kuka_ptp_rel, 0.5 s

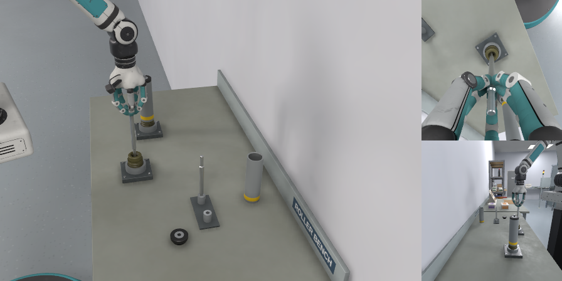R joints 0 12 127 0 41 -76, 472 3 242, 1 0 -100, 25 97 0, 7, tips 0 -11 146, 11 -4 146, 7 9 146, -7 10 147, -11 -4 146. Torso joints 746. Base. Camera 60 -1098 883, 45 71 -54, 85 -53 2

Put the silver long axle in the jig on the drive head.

PTP_REL {A1 -0.04, A2 4.37, A3 0.71, A4 0.04, A5 -5.09, A6 -0.01}
GRIP(32.2)
SET_index({index_x 0.1, index_y 0.0, index_z 1.0})
SET_ring({ring_x -0.9, ring_y -1.0, ring_z 0.0})
SET_little({little_x -0.9, little_y -1.0, little_z 1.1})
